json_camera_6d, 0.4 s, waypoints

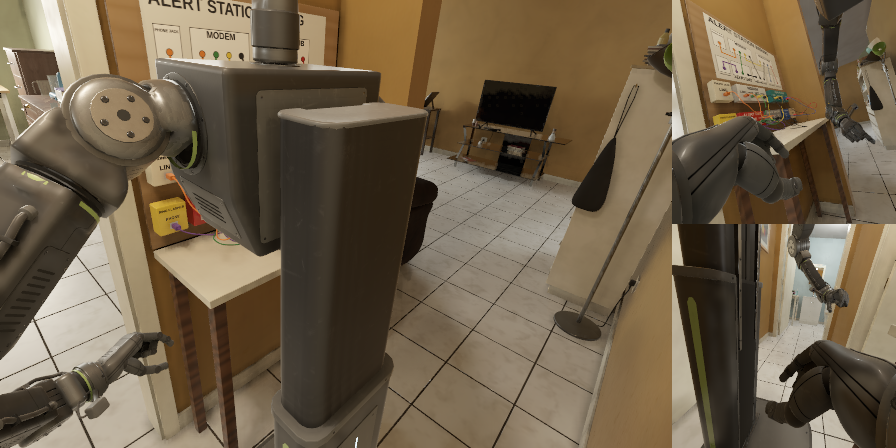R -22 266 901, 21 96 -17, -71 3 -70, 16, tips 13 20 104, 13 60 106, 5 36 62, -8 34 55, -18 33 50. L -336 257 687, 54 38 75, -3 90 -44, 17, tips 12 -19 104, 13 -60 106, 6 -37 62, -8 -34 55, -18 -33 50. Base. Camera 1386, 7 -90 -44
{"right": {"position": [-0.022, 0.266, 0.901], "rotation": [0.671, -0.270, -0.690, -0.710, 0.031, -0.703], "gripper": 0.016, "thumb": [0.013, 0.020, 0.104], "index": [0.013, 0.060, 0.106], "middle": [0.005, 0.036, 0.062], "ring": [-0.008, 0.034, 0.055], "little": [-0.018, 0.033, 0.050]}, "left": {"position": [-0.336, 0.257, 0.687], "rotation": [0.840, -0.217, -0.497, -0.026, 0.899, -0.437], "gripper": 0.017, "thumb": [0.012, -0.019, 0.104], "index": [0.013, -0.060, 0.106], "middle": [0.006, -0.037, 0.062], "ring": [-0.008, -0.034, 0.055], "little": [-0.018, -0.033, 0.050]}, "base": [0.000, 0.000, 0.000]}

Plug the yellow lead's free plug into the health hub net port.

{"right": {"position": [-0.032, 0.277, 0.894], "rotation": [0.606, -0.317, -0.729, -0.753, 0.066, -0.655], "gripper": 0.016, "thumb": [0.013, 0.020, 0.104], "index": [0.013, 0.059, 0.105], "middle": [0.005, 0.036, 0.063], "ring": [-0.008, 0.034, 0.055], "little": [-0.018, 0.033, 0.050]}, "left": {"position": [-0.336, 0.257, 0.687], "rotation": [0.840, -0.218, -0.497, -0.026, 0.899, -0.438], "gripper": 0.017, "thumb": [0.012, -0.019, 0.104], "index": [0.013, -0.060, 0.105], "middle": [0.006, -0.037, 0.063], "ring": [-0.008, -0.034, 0.055], "little": [-0.018, -0.033, 0.050]}, "base": [0.000, 0.000, 0.000]}
